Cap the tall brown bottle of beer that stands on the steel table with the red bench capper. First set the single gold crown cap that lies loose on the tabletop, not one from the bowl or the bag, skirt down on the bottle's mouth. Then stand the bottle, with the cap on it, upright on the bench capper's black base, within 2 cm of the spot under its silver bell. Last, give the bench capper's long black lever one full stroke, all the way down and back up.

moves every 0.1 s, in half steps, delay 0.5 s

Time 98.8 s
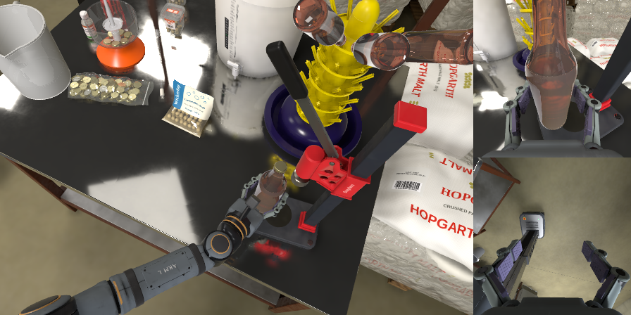C562 R563584114500600500536500407106e492515073 L536690327561526575577500437069e436644244

L528496476
L528494476
L528492476
L525492477
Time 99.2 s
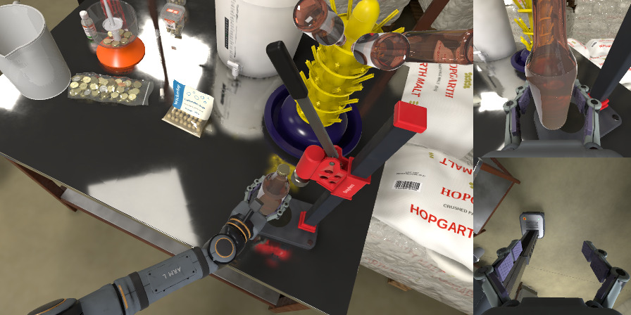C562 R563584114500600500536500407106e492515073 L539691325561525575577501437069e440645243

L517492483
hold
hold
hold
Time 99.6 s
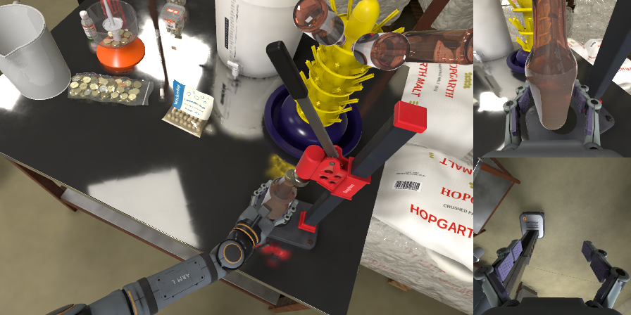C562 R563584114500600500536500407106e492515073 L543691323561525575577501437069e443645241

hold
hold
hold
L496494498
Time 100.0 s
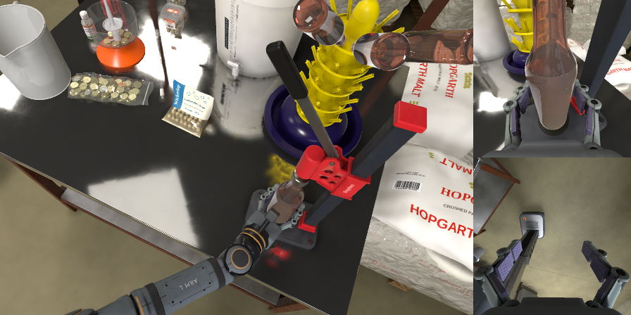C562 R563584114500600500536500407106e492515073 L547691320561526575577501437069e446646239

hold
L496494500
hold
hold
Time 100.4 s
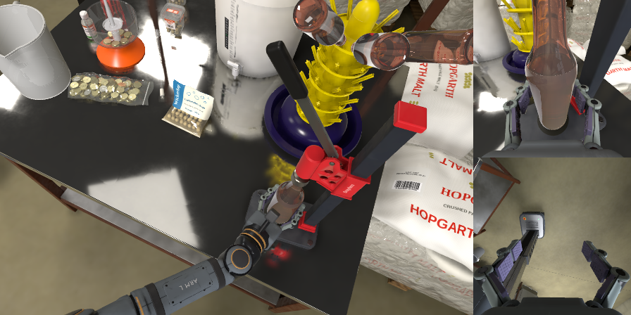C562 R563584114500600500536500407106e492515073 L547691320561526575577500437069e446646239

hold
hold
L494492494
L493494490
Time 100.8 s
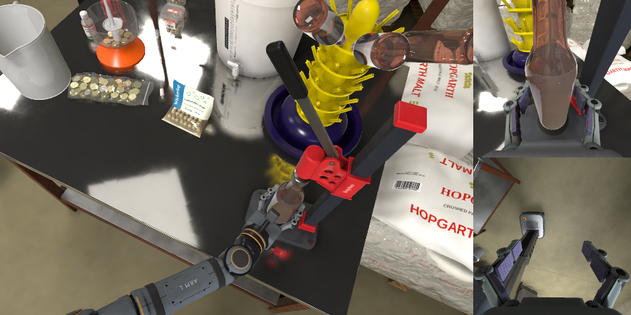C562 R563584114500600500536500407106e492515073 L546691320561526575577500437069e446646239

hold
L494498492500500498519
hold
hold
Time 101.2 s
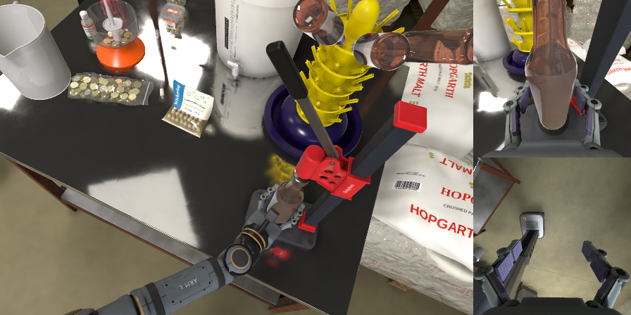C562 R563584114500600500536500407106e492515073 L546691321561526575577500437069e446645240

hold
hold
hold
hold
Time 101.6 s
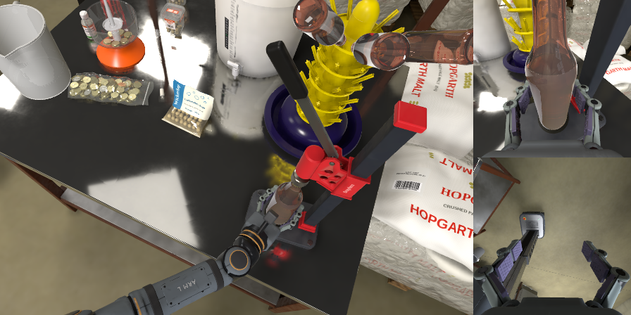C562 R563584114500600500536500407106e492515073 L546691320561525575577500437069e445646239

hold
hold
hold
hold
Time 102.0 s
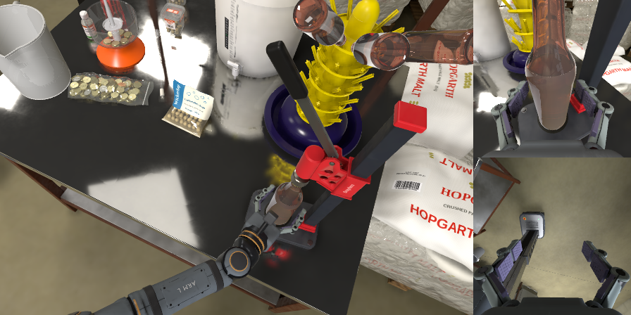C562 R563584113500600500536500407106e492515073 L546691319561525575577500437088e445646239

hold
L498498502
hold
hold
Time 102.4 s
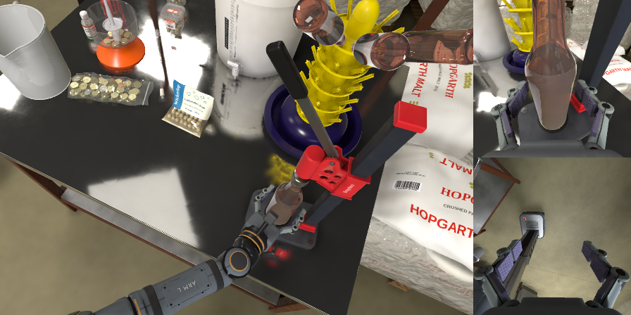C562 R563584114500600500536500407106e492515073 L546691319561525575577500437088e445646239

hold
hold
L483496485
L466494470
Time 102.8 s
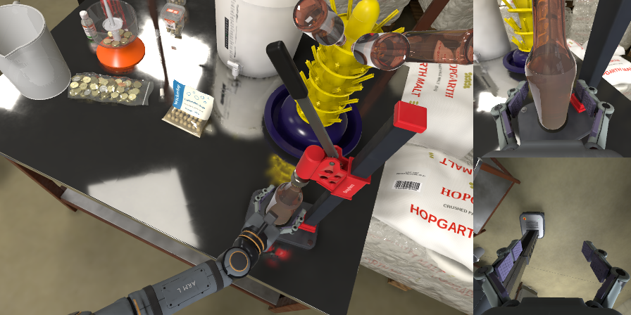C562 R563584113500600500536500407106e492515073 L546691319561525575577500437088e445646239

L443494448
L428488438500500498500
L427462441497496488500
L439428454494490474500
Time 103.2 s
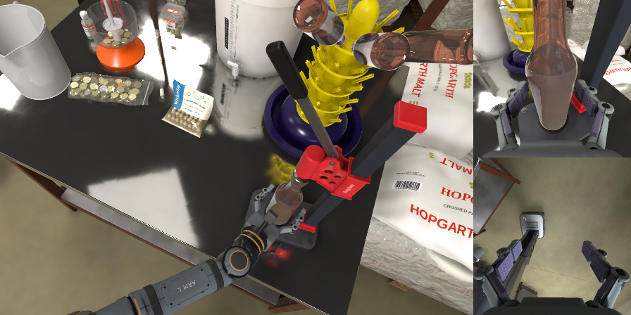C562 R563584113500600500536500407106e492515073 L546691320561525575577500437088e445646239

L460390474488484459500
L477364491483480447518
L486346503480478439500
L489340509478476435500
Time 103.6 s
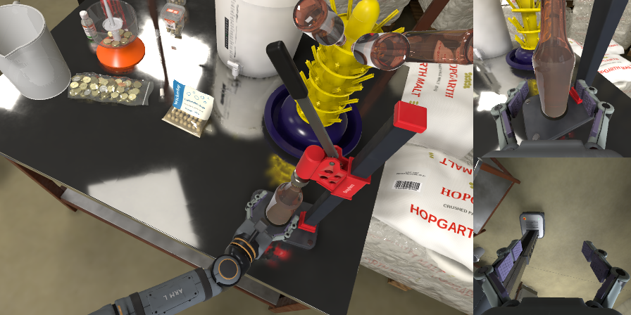C562 R563584114500600500536500407106e492515073 L538690312561525575577500437088e432648234

L489336511478476435500
L487334511478476435500
L485334509478476435500
L486334507478478435500
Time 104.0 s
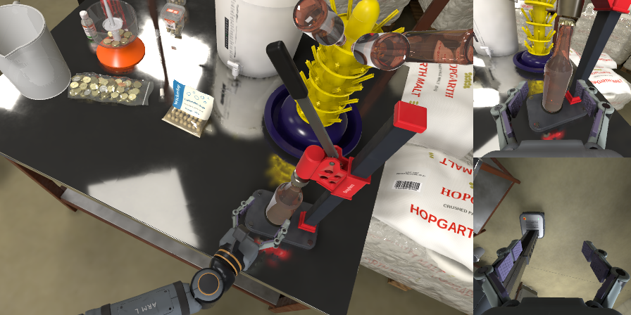C562 R562584113500600500536500407106e492515074 L531677308560519578580483442088e424647233

L486334505480478435500
L484334505480480435500
L484336505480480435500
L481336509478482435500
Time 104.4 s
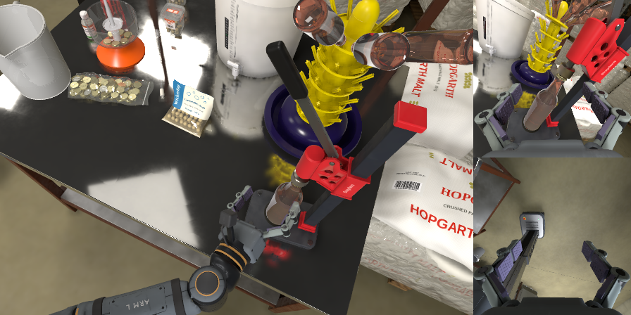C562 R563584114500600500536500407106e492515074 L530649309554508584573446458106e421645239

L479338515476482434500
L479342523476482434500
L476352529476482436500
L476368533477482443500
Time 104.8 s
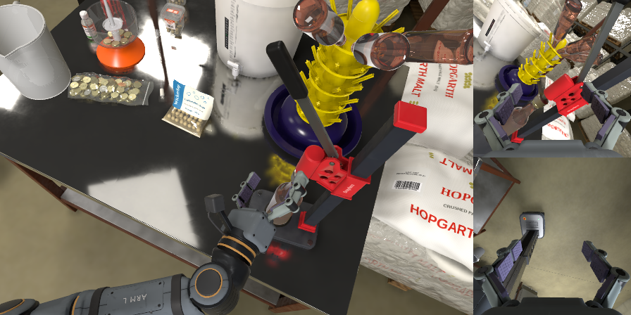C562 R563584113500600500536500407106e492515074 L528624310546501589553420473106e425643246

L478394529481484453500
L481422521486488465500
L487452513
L492476506497496490500
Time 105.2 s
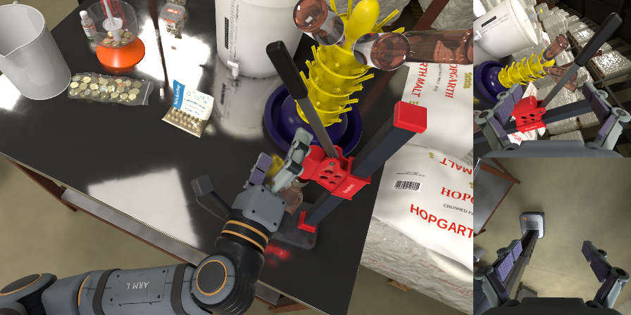C562 R563584113500600500536500407106e492515073 L525600313537498593523403489106e433637256

L494488502
hold
hold
hold
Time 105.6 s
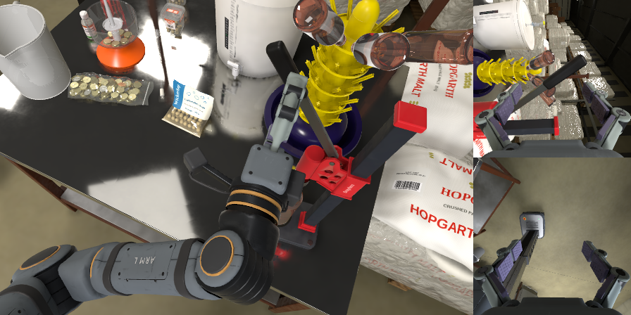C562 R563584114500600500536500407106e492515073 L523585317530499595501400499106e440632263

L501500516
L506500534
L513500553
L514502561
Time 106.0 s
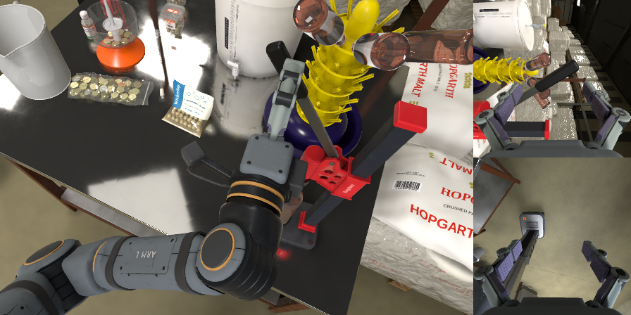C562 R563584114500600500536500407106e492515073 L522582318528500596496400501106e441631264

L503508556497498490500
L489516545491500475500
L472526532488500461500
L459536522485500453500
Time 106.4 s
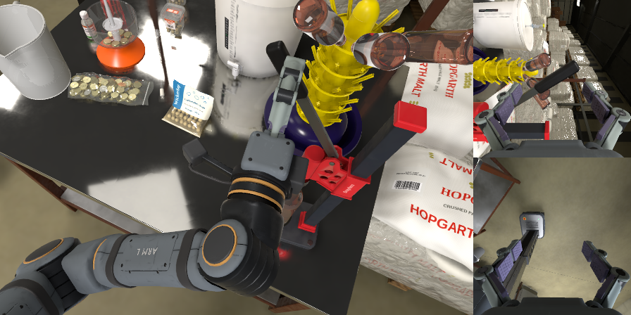C562 R563584113500600500536500407106e492515073 L523582320528499596496400501106e441630265

L449546519485500449500
L447552517483500447500
L449558515483500445500
L453558513481500447500
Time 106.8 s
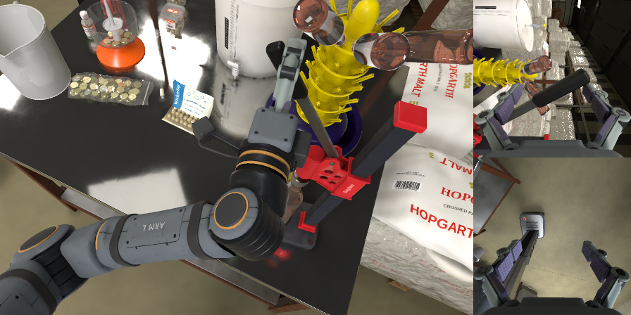C562 R563584114500600500536500407106e492515073 L524583329527500596492400502106e439626269

L461554510483500453500
L467546508486500459500
L474538504488500465500
L478532505490500469500
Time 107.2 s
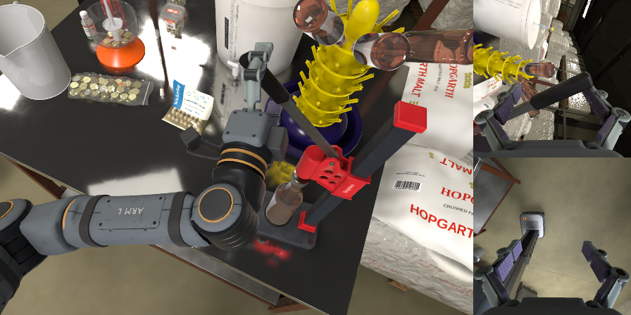C562 R563584113500600500536500407106e492515073 L518590332527499596466406509106e425616276

L482530503490500473500
L482530503490500473500
L482532503490500471500
L480536503488500469500
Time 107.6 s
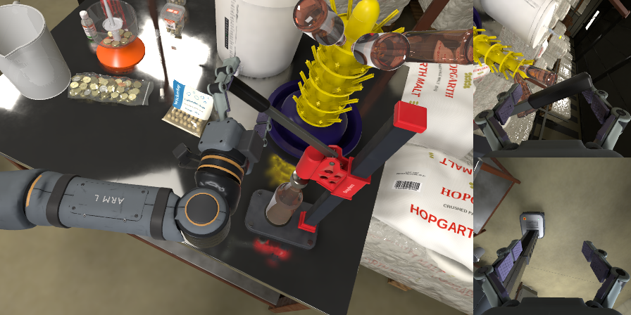C562 R563584114500600500536500407106e492515073 L512599334528499596443420516106e415600281

L482538503486500465500
L482540503486500463500
L482542503484500461500
L482544503485500457500
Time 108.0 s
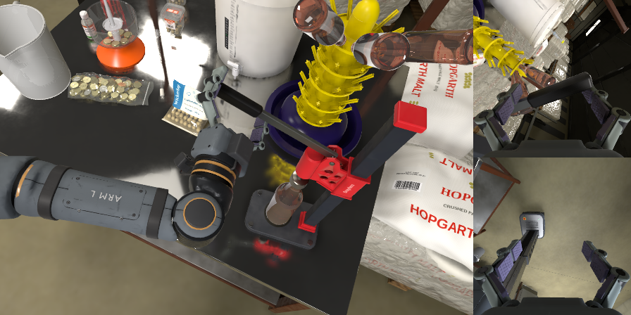C562 R563585113500600500536500407106e492515073 L510604334528499596432429519106e413590283

L482546503485500457500
L482548503483500455500
L484550503483500455500
L484550503483500453500
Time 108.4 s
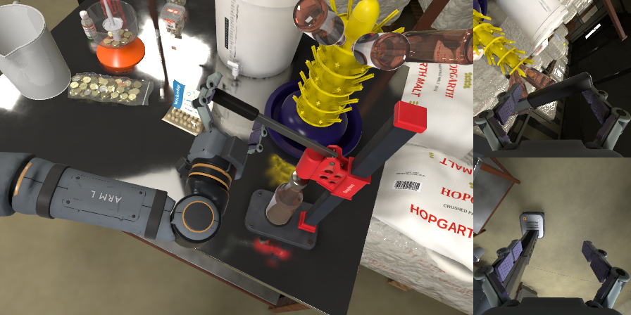C562 R563585113500600500536500407106e492515073 L508607335528499596427434520106e413589283

L484550503483500453500
L486550503483500453500
L486548501485500455500
L492524502492500465500
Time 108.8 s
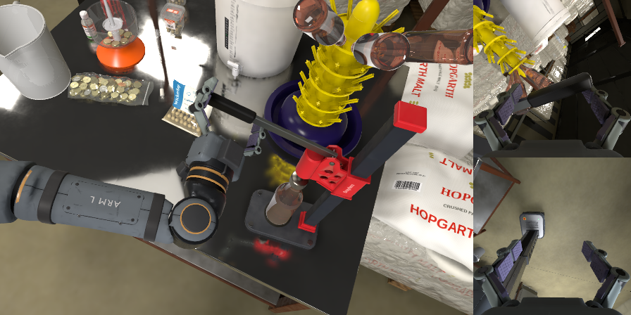C562 R563585112500600500536500407106e492515073 L508610335528498596423439521106e412592282

L494514500494500472500
L494516500492500471500
hold
hold
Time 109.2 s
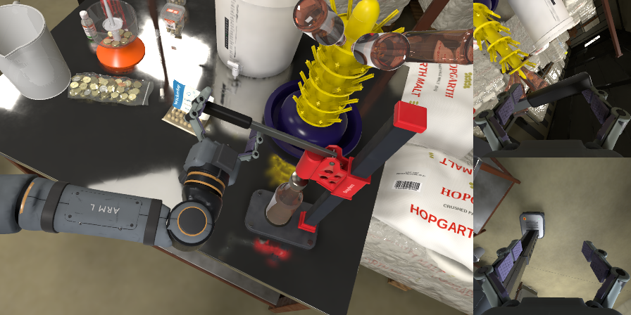C562 R563585113500600500536500407106e492515074 L506617335527500596417450524106e410600279

hold
hold
L496504502495500488500
L496494500498500500500
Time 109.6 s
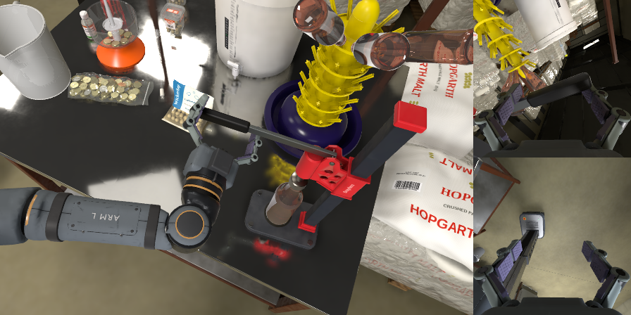C562 R563584113500600500536500407106e492515073 L506620335528499596414456525106e409606277

L498480500503500514500
L500466500506500526500
L504448498510498537500
L510434497514498541500
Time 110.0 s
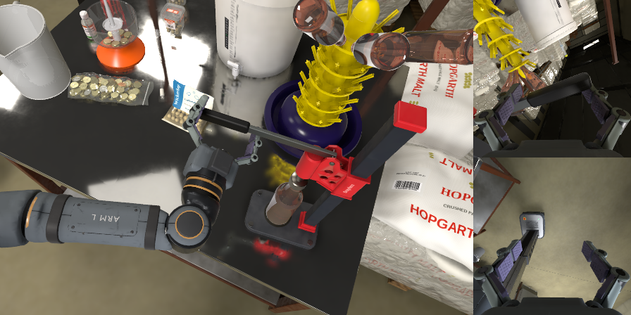C562 R563585113500600500536500407106e492515074 L506620335528499596413457525106e409607276

L514428493513500545500
L519426491515500547500
L523426489515500549500
L527428490515500547500
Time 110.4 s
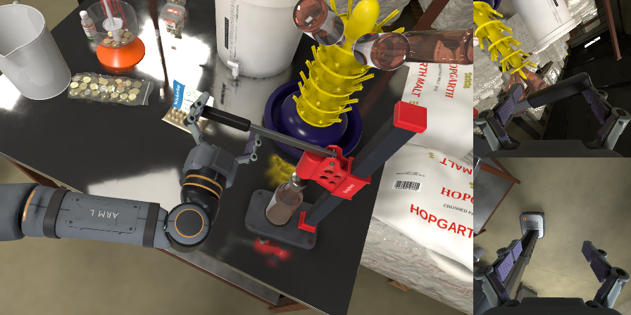C562 R563584113500600500536500407106e492515074 L506618335528500596417449524106e410602278

L529430488515500547500
L533434488515500547500
L537436486515500549500
L541438484515500549500
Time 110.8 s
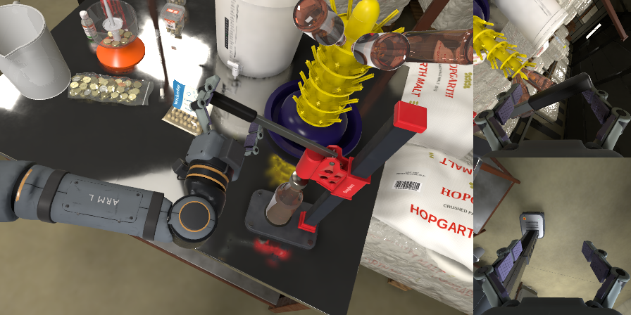C562 R563584114500600500536500407106e492515074 L508608335528500596432429519106e412592283

L545440483517502549500
L547444483517502547500
L545450483515502543500
L539458484514500537500
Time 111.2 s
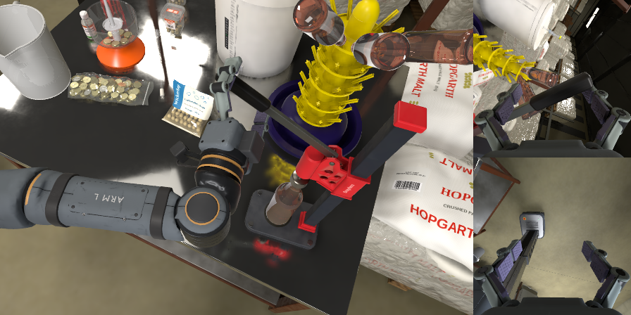C562 R563584114500600500536500407106e492515074 L513597334527500596453413514106e416603280

L525470487511500525500
hold
hold
L498496498
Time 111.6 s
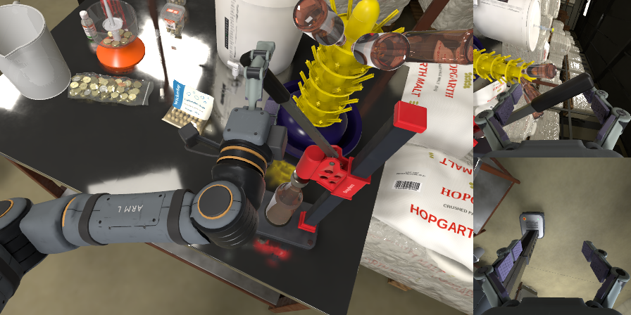C562 R563584114500600500536500407106e492515074 L521587332528501596482402506106e433622273

hold
L498498500500500500500
hold
L498498498
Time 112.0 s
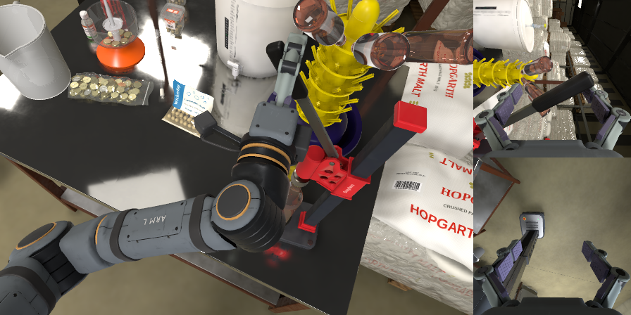C562 R563584114500600500536500407106e492515073 L525583330527500596495400502106e440626269

L496498494
L489498477
L482498459
L478498437
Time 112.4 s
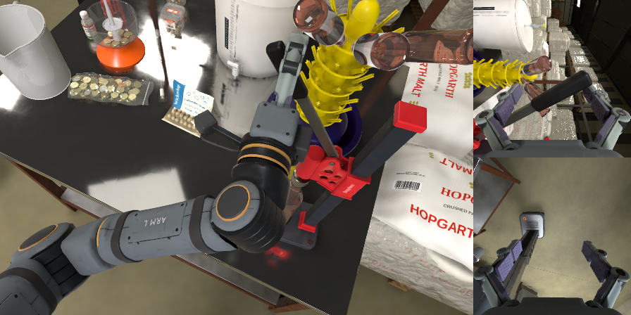C562 R562584114500600500536500407106e492515073 L525583330528500596495400501106e441626269

L473498420
L470498404
L468498398
L469498410
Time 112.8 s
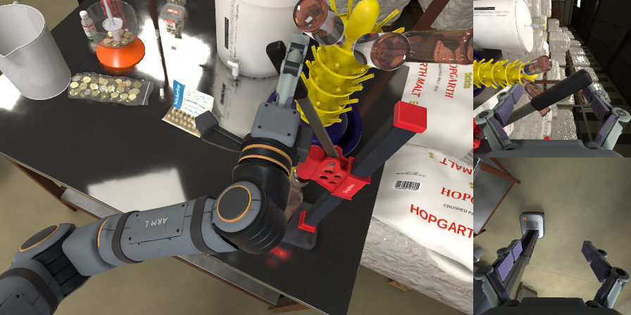C562 R563584114500600500536500407106e492515073 L525583329528500596496400501106e441626269

L474496428
L481498457
hold
hold
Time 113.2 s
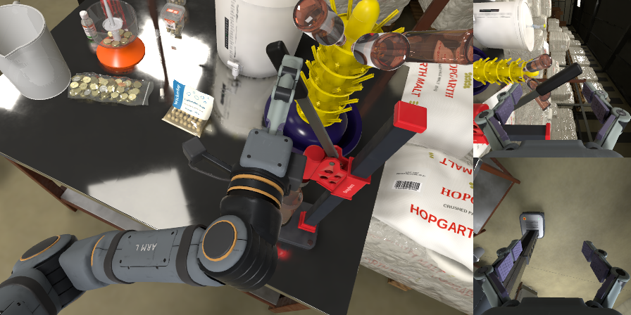C562 R563584114500600500536500407106e492515073 L522583318528500596496400501106e440631264

L496498500
hold
hold
hold
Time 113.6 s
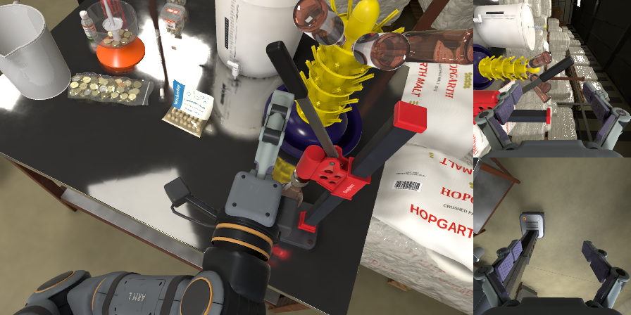C562 R563584113500600500536500407106e492515074 L518583305528500596496400501106e444639253

hold
hold
hold
hold
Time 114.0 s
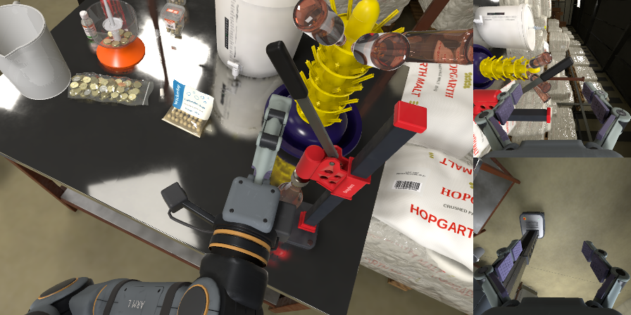C562 R563584114500600500536500407106e492515074 L518583305528500596496400501106e445640251

hold
hold
hold
hold
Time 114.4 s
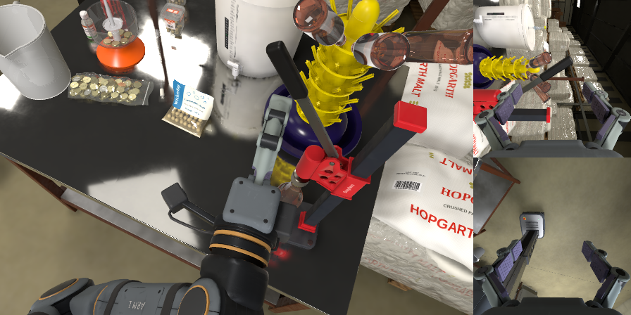C562 R563584113500600500536500407106e492515073 L518583305528500596496400501106e445640251

hold
hold
hold
hold
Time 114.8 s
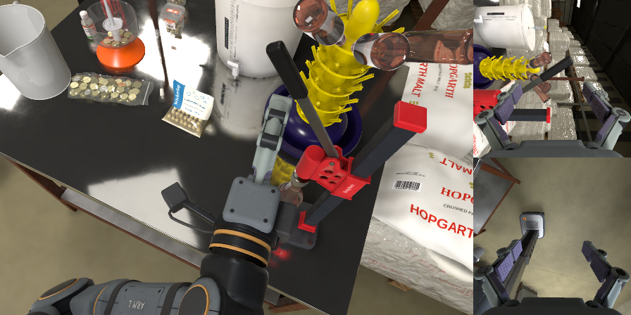C562 R563584113500600500536500407106e492515073 L518583305528500596496400501106e445640251

hold
hold
hold
hold
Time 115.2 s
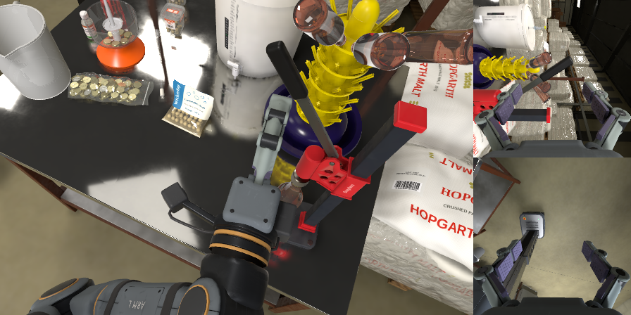C562 R563584113500600500536500407106e492515073 L518583305528500596496400501106e445640251

done
